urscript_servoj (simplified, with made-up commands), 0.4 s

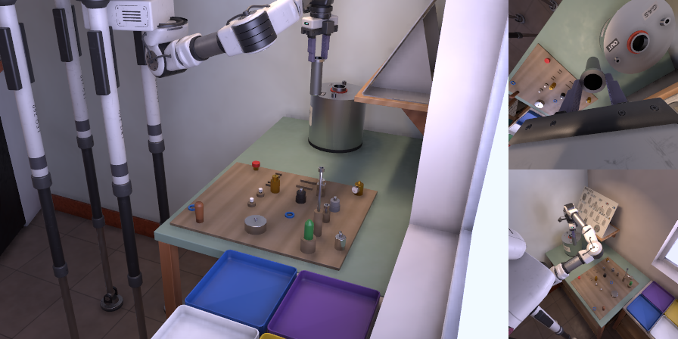R joints 37 108 -73 102 -68 102 -67, 678 142 333, -1 0 -100, 68 73 0, 43. Torso joints 669. Base. Camera 736 -1438 741, -14 88 -46, 99 16 0
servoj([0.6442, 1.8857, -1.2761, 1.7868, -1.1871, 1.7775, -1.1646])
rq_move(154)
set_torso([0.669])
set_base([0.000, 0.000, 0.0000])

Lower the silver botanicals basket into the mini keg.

servoj([0.3645, 1.9440, -1.3501, 1.4417, -1.2170, 1.8202, -1.2309])
rq_move(181)
